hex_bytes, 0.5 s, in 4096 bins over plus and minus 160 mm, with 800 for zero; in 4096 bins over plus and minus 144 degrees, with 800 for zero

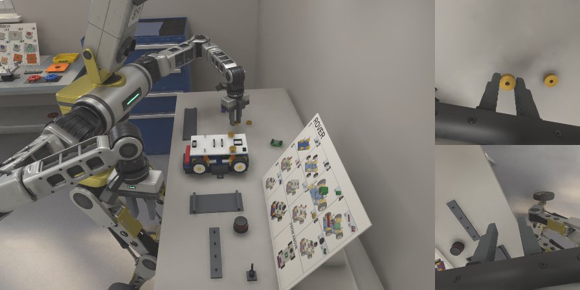R -192 569 509, 0 100 -1, -99 0 16, 32. L 55 705 1125, 0 100 0, 81 0 59, 23. Base. Camera 753, -2 59 81, 100 3 0

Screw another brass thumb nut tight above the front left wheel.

800800800800800800B465B13D456E7FC80162CFFF800800800
